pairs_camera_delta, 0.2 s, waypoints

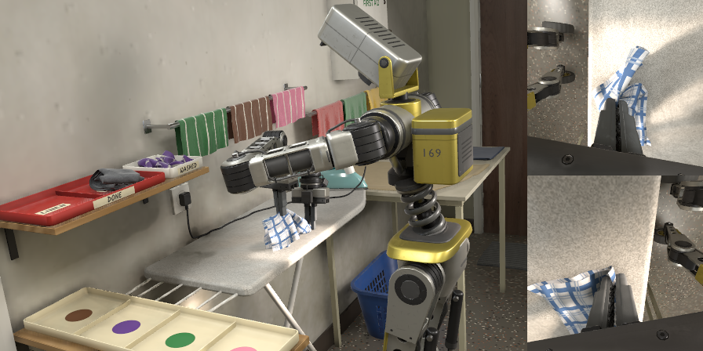R 149 159 1889, 2 100 5, 93 0 -37, 5. L 52 104 1747, 10 97 24, -76 -8 65, 2. Base. Camera 1513, -10 -97 -24

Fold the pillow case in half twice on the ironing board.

R: position x=+1 y=-19 z=-3 rotation rx=+0.0 ry=+0.0 rz=+0.1 grip=-5 | L: position x=+4 y=-11 z=-1 rotation rx=+0.0 ry=+0.0 rz=+0.0 grip=-2 | base forward=+0 left=+0 turn_left=+0.0
